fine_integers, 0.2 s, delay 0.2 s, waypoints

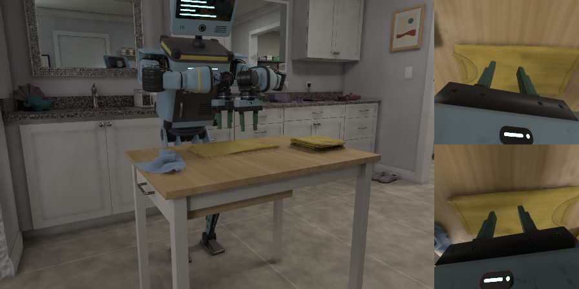R 431 -19 856, 4 -2 -100, -17 98 -3, 47. L 553 34 857, 4 2 -100, -16 -99 -2, 46. Base. Camera 1597 -646 1017, -88 44 -18, 45 89 -1
43062,-1886,85580,-2720,30927,-340,4680,55315,3357,85664,-31107,2442,-539,4616,0,0,0

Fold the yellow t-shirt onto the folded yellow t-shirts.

43353,61,85383,-287,31430,-78,4580,57030,1267,85377,-31412,-10,-11,5116,-3,-13,0
